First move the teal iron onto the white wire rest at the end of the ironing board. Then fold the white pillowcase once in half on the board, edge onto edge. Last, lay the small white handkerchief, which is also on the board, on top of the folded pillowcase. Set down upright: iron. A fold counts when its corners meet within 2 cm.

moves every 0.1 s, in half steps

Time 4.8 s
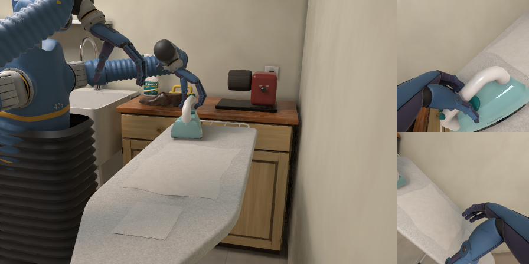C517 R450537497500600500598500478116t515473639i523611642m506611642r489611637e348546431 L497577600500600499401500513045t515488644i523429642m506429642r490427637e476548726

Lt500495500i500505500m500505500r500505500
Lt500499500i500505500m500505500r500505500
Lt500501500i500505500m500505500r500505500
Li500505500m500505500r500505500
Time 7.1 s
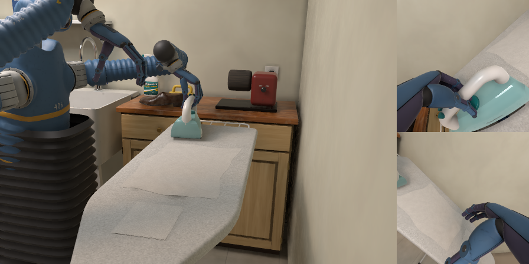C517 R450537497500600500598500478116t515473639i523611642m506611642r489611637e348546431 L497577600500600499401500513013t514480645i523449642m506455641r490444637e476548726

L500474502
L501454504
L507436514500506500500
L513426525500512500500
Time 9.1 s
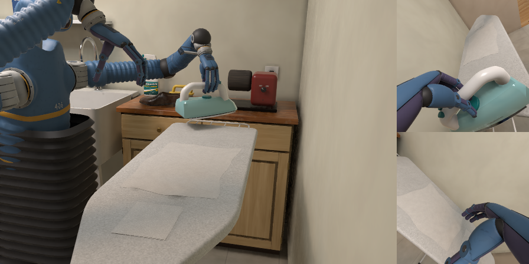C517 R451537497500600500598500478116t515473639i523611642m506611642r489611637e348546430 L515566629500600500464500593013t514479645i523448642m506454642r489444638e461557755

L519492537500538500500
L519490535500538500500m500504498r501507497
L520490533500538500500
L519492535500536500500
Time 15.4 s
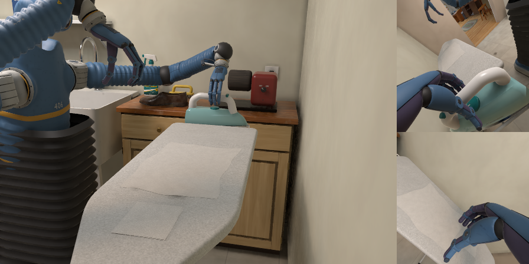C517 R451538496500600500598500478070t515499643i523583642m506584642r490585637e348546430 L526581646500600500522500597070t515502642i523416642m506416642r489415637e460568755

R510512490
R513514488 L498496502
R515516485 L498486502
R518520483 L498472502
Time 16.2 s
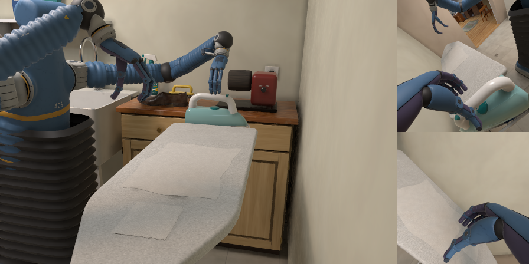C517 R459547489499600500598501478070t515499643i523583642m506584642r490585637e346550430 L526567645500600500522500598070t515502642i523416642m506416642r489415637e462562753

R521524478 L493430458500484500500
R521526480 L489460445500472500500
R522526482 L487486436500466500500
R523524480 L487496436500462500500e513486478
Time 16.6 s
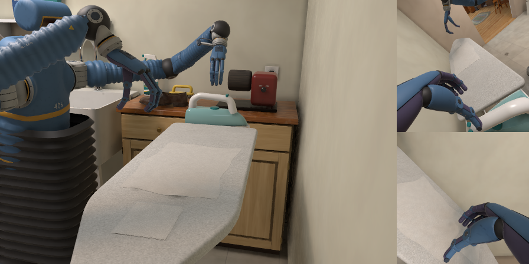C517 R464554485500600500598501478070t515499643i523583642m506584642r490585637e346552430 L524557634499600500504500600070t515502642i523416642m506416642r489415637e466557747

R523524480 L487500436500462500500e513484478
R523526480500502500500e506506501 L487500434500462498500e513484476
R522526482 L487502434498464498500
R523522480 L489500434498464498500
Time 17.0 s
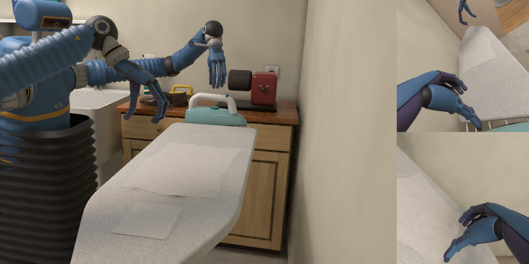C517 R469559480499600501597501477070t515499643i523583642m506584642r490585637e346554430 L522558620499600501477499597070t515502642i523416642m506416642r489415637e468553743

R520526482 L489506436500462500500
R523526480 L487506434500462500500
R523526480 L487506436498462500500e519482457
R522524482 L487510436498464498500e520482453
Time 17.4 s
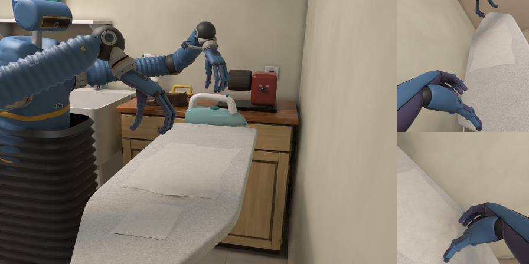C517 R474566475499600501597501477070t515499643i523583642m506584642r490585637e347556430 L520560606499600501452499587070t515502642i523416642m506416642r489415637e472549735

R522524482 L488512432500464498500e521482447
R523526480 L486518421500462500500e527486430
R523524480 L484522413500462500500e527484422
R520526482500500502500 L484528409500464498500
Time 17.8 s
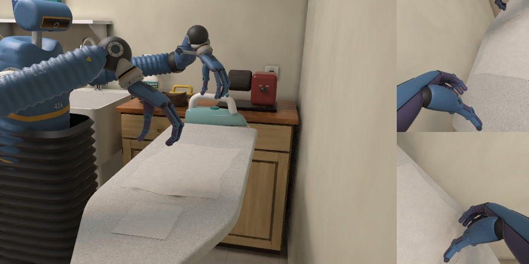C517 R479572471499600501597501477070t515499643i523583642m506584642r490585637e348558430 L518565589498600501430498571070t515502642i523416642m506416642r489415637e477545722

R520520482 L484526409500464498500
R517524485 L484538411500462500500
R517518485 L486538413500462498500e522496396
R515514489 L484536413500462498500e517496397
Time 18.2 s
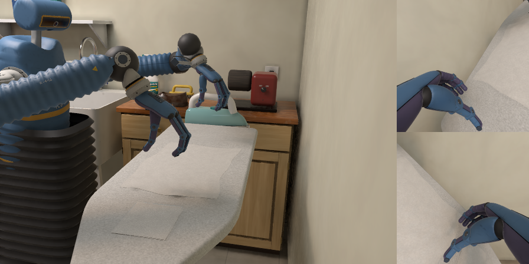C517 R483577467498600501597502477070t515499643i523583642m506584642r490585637e350559430 L515572570498600501413498550070t515502642i523416642m506416642r489415637e482543703

R512512490 L483536415500464498500e514500397
R510506492 L486530421500468498500e509502398
R507506495 L487526436500472498500e505502409
R504506499 L489520453500480500500
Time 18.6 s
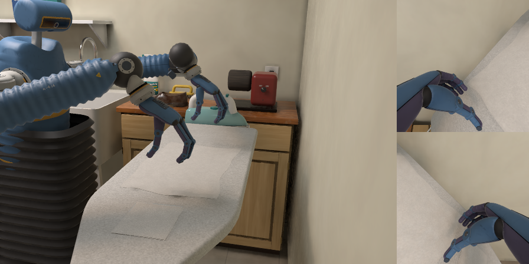C517 R486580465498600501597502477070t515499643i523583642m506584642r490585637e351560430 L512579553498600501404498528070t515502642i523416642m506416642r489415637e484543684

R504500501 L495510474500488500500
L498502491
hold
hold
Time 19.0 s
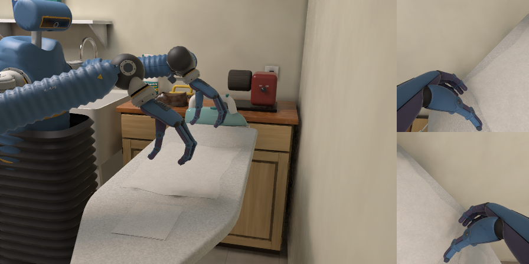C517 R487581464498600500597502477070t515499643i523583642m506584642r490585637e352560431 L512581550498600501403498523070t515502642i523416642m506416642r489415637e484543679

R498496502
hold
L498498502
R497494504
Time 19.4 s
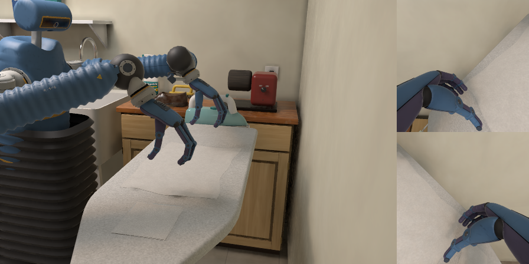C517 R487581464498600500597502477070t515499643i523583642m506584642r490585637e352560431 L512581549498600501403498523070t515502642i523416642m506416642r489415637e484543679

R497492505
hold
hold
hold
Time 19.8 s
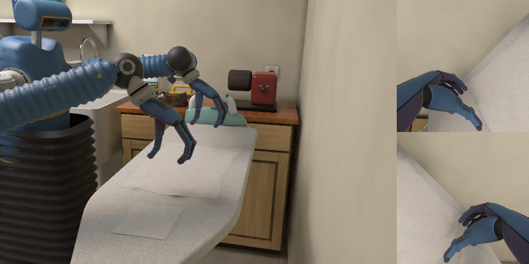C517 R486581465498600500597502477070t515499643i523583642m506584642r490585637e352560431 L512581549498600501403498523070t515502642i523416642m506416642r489415637e484543679

R500510502 L496512501
R500528500 L492528498498500500500
R500546500500502500500 L489546496498502500500
R502554500 L487552495e503534495
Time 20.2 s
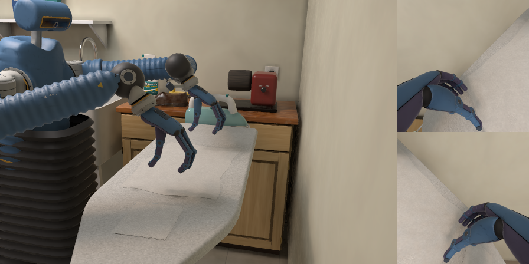C517 R487588464498600501597502476070t515499643i523583642m506584642r490585637e351562430 L511588548498600500403498524070t515502642i523416642m506416642r489415637e484547679

R500558500500502500500e494512499 L489556496e502530492
R500552500 L491552496
R498538502 L494538499
R497530504 L495530503
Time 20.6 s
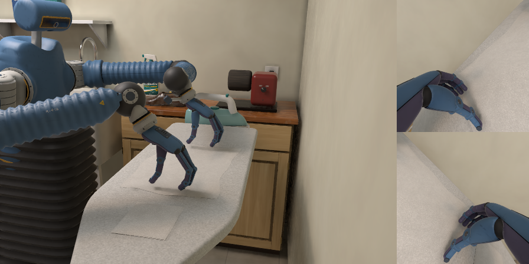C517 R487599464498600501597502476070t515499643i523583642m506584642r490585637e349564430 L509599547498600500403498524070t515502642i523416642m506416642r489415637e485552678

R500514502 L497516504
R500502502
hold
hold
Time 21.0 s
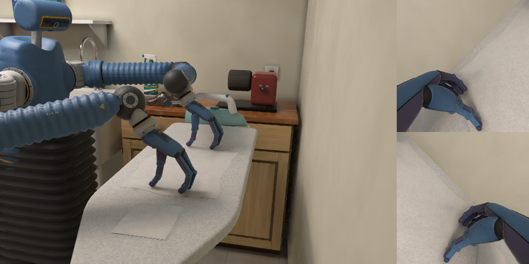C517 R487600464498600501597502476070t515499643i523583642m506584642r490585637e349564430 L509600548498600500403498524070t515502642i523416642m506416642r489415637e485554678

hold
hold
L502496502
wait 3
R498496502
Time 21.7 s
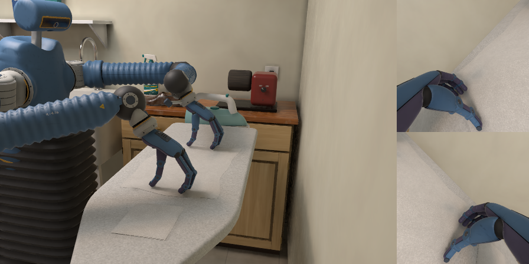C517 R487600464498600501597502476070t515499643i523583642m506584642r490585637e349565430 L509600547498600500403498524070t515502642i523416642m506416642r489415637e485554678

R498500502 L497500504
R500502502 L497502504
R500504502 L498504502
L500506502
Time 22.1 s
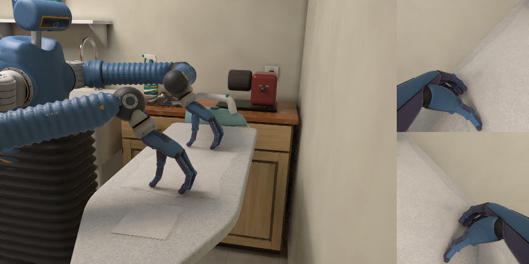C517 R487601464499600501597501476070t515499643i523583642m506584641r490585637e349565430 L509601548499600500403499524070t515502642i523416642m506416642r489415637e485554678

R498504502i500501501m500500501
L498504502500502502500
Ri500502501
Li500499500
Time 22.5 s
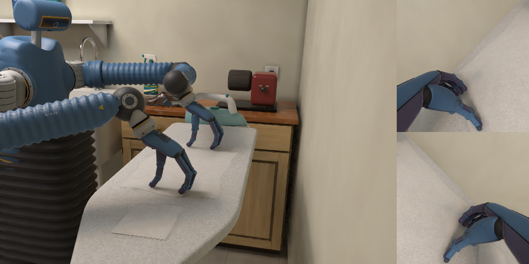C517 R487601464499600500597501476070t515499643i523583642m506584642r490585637e348565430 L509601548499600500403499524071t515502642i523416642m506416642r489415637e485554679

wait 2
R497504504t500503500i500497500m500497500r500497500 Lt500496501i500503501m500503501r500503500
Rt500507501i500493500m500493500r500493500 L497504504t500493501i500507500m500507500r500507500
Rt500510501i500490500m500490500r500490500 L495504503t500490501i500510500m500510500r500510500
R495506503t500512501i500488500m500488500r500490500 L493504503502500502500t500488501i500512500m500512500r500510500
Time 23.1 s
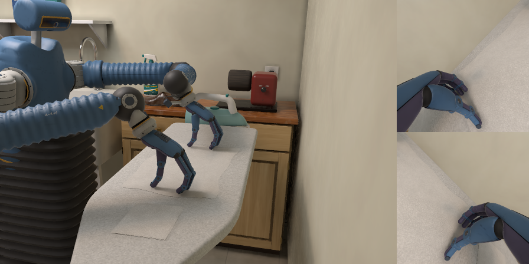C517 R487601464499600501597501476060t515503643i523579642m506577642r490578637e348565430 L509601548499600500403499524061t515498643i523421642m506422642r489422637e485554679

R495506503t500508501i500488500m500489500r500490500 Lt500501500i500512500m500511500r500510500
R495506503499500504500t500498500i500488500m500490500r500490500 Li500512500m500511500r500510500
Ri500488500m500490500r500489500 L497506504500500502500i500512500m500511500r500511500
Ri500500499m500490500r500489500 Li500501500m500511500r500511500
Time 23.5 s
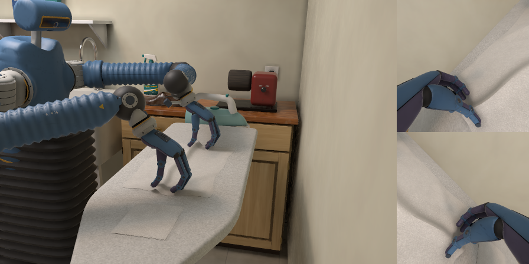C517 R487601464498600500597502476046t515505644i523568643m506563642r490564638e349565430 L509601548498600500403498524047t515497643i524433642m506437642r489436637e485554679

R493506505t500507501i499497499m500500499r500498500 Lt500494501i499503499m500500499r500503500
Rt501520502i499491497m500500498r500501500 L491504502502500502500t500481502i498509497m500500498
R493506503502500502500t501530502i498484496m500497497 L493504503t501470503i498516496m500502498r500499500
Rt502533501i498485496m500494498r500499500 L497504504t501468502i498515496m500507498r500501500
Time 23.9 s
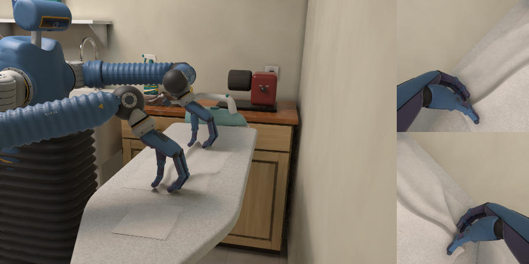C517 R485600464497600501597503476030t514514645i522560640m506559640r490561638e348565430 L508601548497600500403497524031t514488644i522442640m506441640r489440637e485555678

Rt502530500i499488497m500493499r500496500 Lt502470500i499511497m500508498r500505500
R500510502t502525498i499490498m500492499r500493500 L502508502502500500500t500507498i502492504m500497502r500501500
R500508502500500502500t502523497i499491498m500491499r500491500 L500508502i502492505m500498503r500502500
R498508502t502524497i499491498m500491498r500492500 L497508504500500500500t500500499i501495503m500498502r500503500
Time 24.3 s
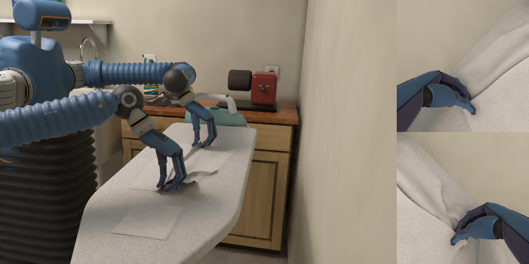C517 R485600464496600501597504476008t515529645i521550638m506553640r490554638e349565430 L508601548496600501403496524018t515476645i523443642m506443641r489443637e485555678

R497508504t502523498i499491498m499490498r500494500 Lt500484500i499506498m500504499r500504500
R495508503t502519499i500493499r500496500 Lt499500500i500501500m500501500r500501500
Rt501513499i500495500m500495500r500496500 L497506504500500500500t500498500
Rt501508499i500497500m500496500 Lt501489500i500503500m500502500r500503500
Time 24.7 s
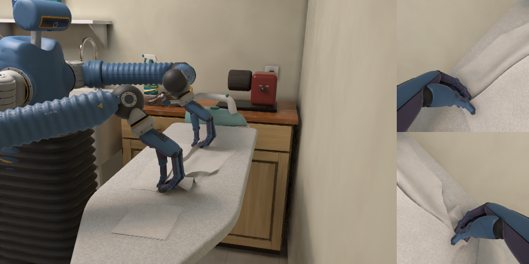C517 R485600464496600501597504476003t515530645i522548640m505548641r490547638e348565430 L507601548496600501403496524014t515474644i523445642m506445642r489445637e485555678

Rt501505500i500498501m500497500r500497500 Lt501479499i499509497m500505498
R497508504t500504500i501499501 Lt501480499
Rt500502500i501500501r500498500 Lt501485499i499503499r500503500
R500496502500500500500 L500498502500500500500t501489499i500503499m500502500r500503500
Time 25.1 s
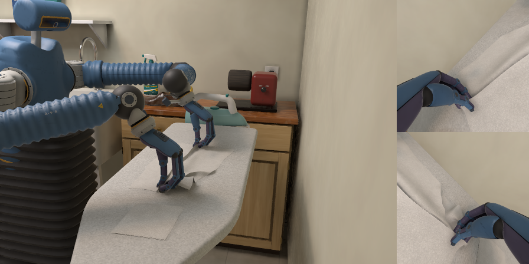C517 R485600464496600501597504476004t515529644i523548641m506547642r490544638e348565430 L507601548495600501403495524003t515467644i522450640m506449640r489449637e485555678

Rt500503500 Lr500503500
Ri500499500 Li499505499m500503500r500502500
Lt501489499i499505499r500502500
hold
Rt500502500m500498500r500499500 Lt501493500i500504499r500502500
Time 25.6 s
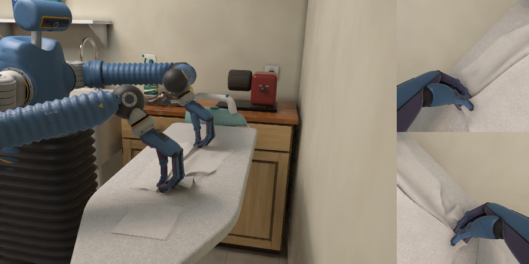C517 R485600464496600501597504476004t515528644i523548641m506546642r490542638e348565430 L507600548495600501403495524001t515466644i523450642m506450641r489454638e485555678

Rt500501500i500500501 Lt500495499i500503499m500502500
Rt500504500i499499500 Lt501493500i499504499
Rt501510500i499496499m500497499 Lt501487499i498507498m500504499
Rt501516499i498493497m500495498 L498496502t501484498i498508497m500505498r500501500
Rt501517499i499492497
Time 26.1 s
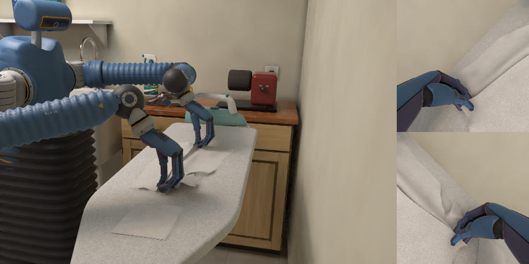C517 R485600464496600501597504476003t515529644i522548641m506545642r490542638e348564430 L507600548495600501403495524000t515466644i523450642m506451642r489455638e485555678

hold
Lt501484498i499509496r500501500
R500492502t501517499m500494498 L499490504m499505498
R500476502 L499476504t501483498
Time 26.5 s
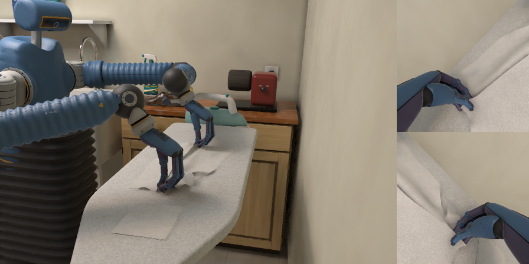C517 R485600464496600501597504476002t515529644i524547642m506545642r490542638e348564430 L507600548495600501403495524000t515465644i524450642m506451642r489455638e485554678

R497458504 L497458504
R493442503500500502500t501517499i497492497m500494497 L495442503
R491434504 L491436504e498468489
R487430505i498491496 L487434505e497466493
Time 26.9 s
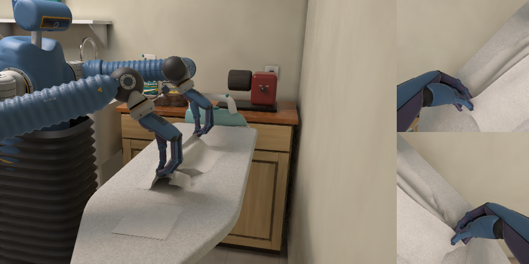C517 R484588465495600501597505476002t515530645i523548642m507545643r490542638e350562430 L506588548495600501403495524000t515465644i524450642m506451642r489455638e484549678

R480432506 L482432508e497466495
R474432507 L474432509
R470434508 L469434512502500500500
R470432508 L467434511
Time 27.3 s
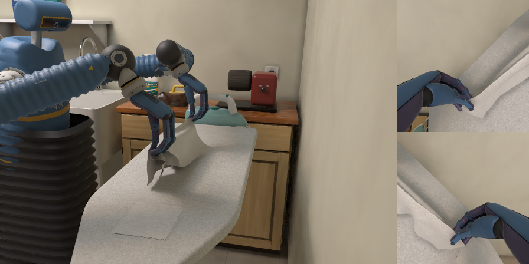C517 R479575466495600501597505475002t515530645i524548642m507545643r490542638e349559430 L501575550495600501403495524000t515465644i524450642m506451642r489455638e484542678

R469438510e492484498 L471436512
R474448509e492486498 L476448509
R480462506e496492499 L482462508
R491478504 L489478506
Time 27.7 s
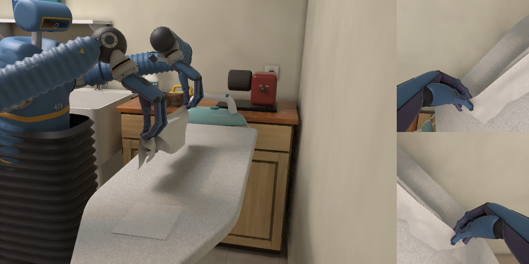C517 R474566467495600501597505476002t515530645i524548642m507545643r490542638e347556430 L496566551495600501403495524000t515465644i524450642m506451642r489455638e483537678

Lr500501500
hold
hold
hold
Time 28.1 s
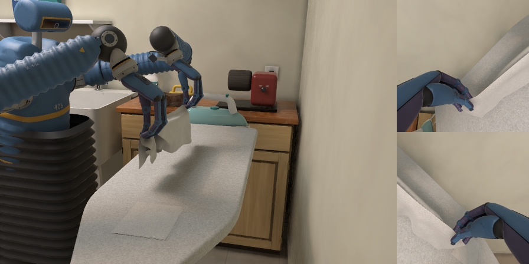C517 R474566467495600501597505476002t515530645i524548642m507545643r490542638e347556430 L496566551495600501403495524000t515465644i524450642m506451642r489456638e483536678

hold
hold
hold
hold
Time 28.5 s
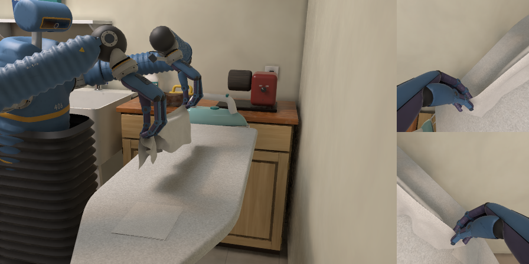C517 R474566467495600501597505476002t515530645i524548642m507545643r490542638e347556430 L496566551495600501403495524000t515465644i524450642m506451642r489456638e483536678

R498496502
hold
hold
hold
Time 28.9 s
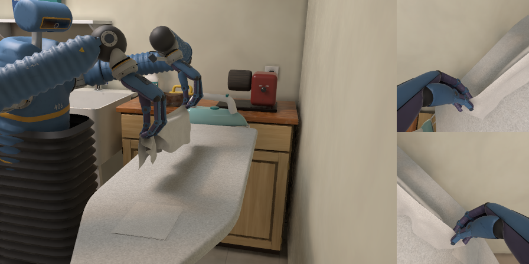C517 R474566467495600501597505476002t515530645i524548642m507545643r490542638e347556430 L496566551495600501403495524000t515465644i524450642m506451642r489456638e483536678

hold
hold
hold
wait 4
R500500502 L500500502
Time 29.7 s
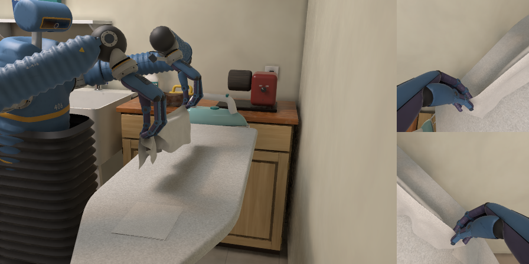C517 R474566467495600501597505476002t515530645i524548642m507545643r490542638e347556430 L496566551495600501403495524000t515465644i524450642m506451642r489456638e483536678

R504514501 L506514501e501506496
R511530498 L512532501500502500500
R521540496500500502500 L521542498500502502500
R530546494499500504500 L530546494
